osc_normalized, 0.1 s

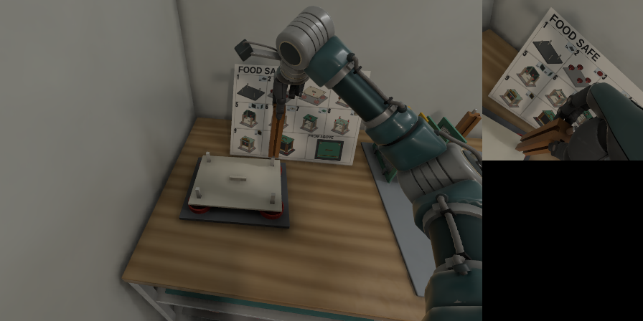R 624 -170 242, -3 1 -100, 98 -21 -3, 18, tips 15 28 124, 23 61 125, 6 61 125, -10 42 56, -22 42 51. Base. Head -7 44. Camera 135 -14 563, 71 -8 -70, -12 -99 0

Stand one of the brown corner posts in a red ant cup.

[0.001, 0.000, -0.007, 0.000, 0.000, 0.000, 0.93, 0.000, 0.000, 0.000, 0.000, 0.000, 0.000, 0.000, 0.000, 0.000, 0.000, 0.000, 0.000, 0.000, 0.000, 0.000, 0.000, 0.000, 0.000, 0.000, 0.000]
